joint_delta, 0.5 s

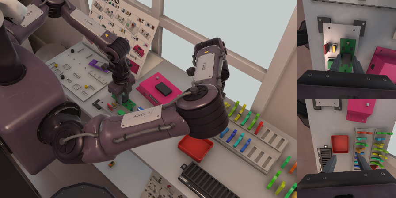R joints 127 44 -136 92 -70 25 -146, 524 -311 203, 0 1 -100, 99 13 0, 60. L joints 95 17 -115 98 -66 1 81, 437 44 52, 1 0 -100, 100 1 1, 33. Torso joints 815. Base. Camera -73 -594 1038, 46 44 -77, 69 -73 0

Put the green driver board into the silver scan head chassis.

R501500500502499500501500 L518527516531479507533497 B500500500
